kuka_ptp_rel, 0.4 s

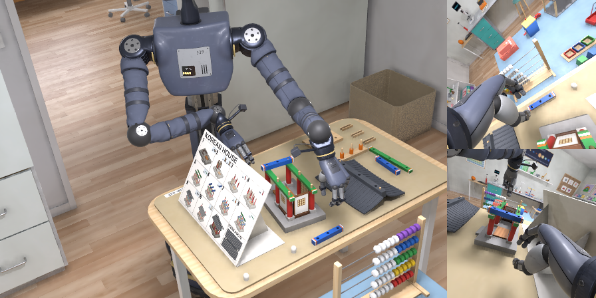R joints 49 2 -110 112 -16 -88 112, 329 171 120, 26 40 -88, 92 17 35, 31, tips 15 24 124, 24 70 126, 6 70 126, -10 40 66, -21 39 60. L joints 43 28 -11 69 17 -85 27, 652 410 171, -14 -8 -99, -86 -47 16, 34, tips 14 -22 124, 23 -71 125, 6 -72 125, -10 -40 66, -21 -39 59. Torso joints 752. Base. Camera 1990 133 1263, -84 -3 -55, 3 100 -9

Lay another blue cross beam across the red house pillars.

R: PTP_REL {A1 -0.02, A2 -0.04, A3 -0.02, A4 0.03, A5 -0.04, A6 -0.08, A7 -0.01}
R: GRIP(31.7)
L: PTP_REL {A1 3.09, A2 -3.18, A3 -1.43, A4 -15.60, A5 -1.10, A6 10.94, A7 -2.38}
L: GRIP(34.0)
